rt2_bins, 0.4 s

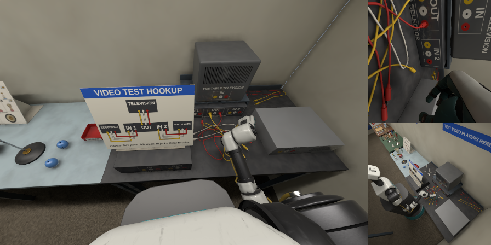R 392 -431 100, -4 -73 -68, 100 -5 -1, 10, tips 16 29 124, 15 65 126, 6 44 74, -10 40 66, -21 39 60. Base. Head -9 52. Camera 76 -15 661, 59 -9 -80, -15 -99 0

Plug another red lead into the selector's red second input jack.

0 120 125 118 125 127 78 229 128 128 128 128 128 128 128 128 128 128 128 128 128 128 128 128 128 128 128 128
